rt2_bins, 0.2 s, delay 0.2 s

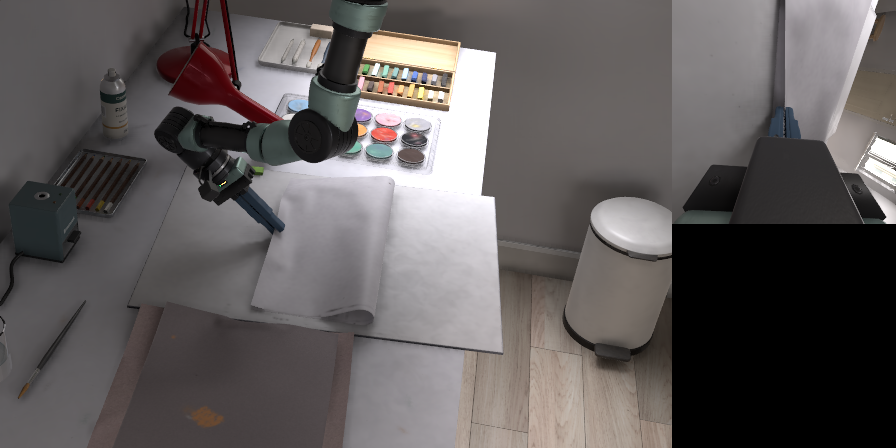R 99 -140 26, -53 46 -71, -53 46 71, 2. Camera 860 1009 1044, -50 -64 -59, -82 57 8

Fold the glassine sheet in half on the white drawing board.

0 125 130 131 128 128 128 215
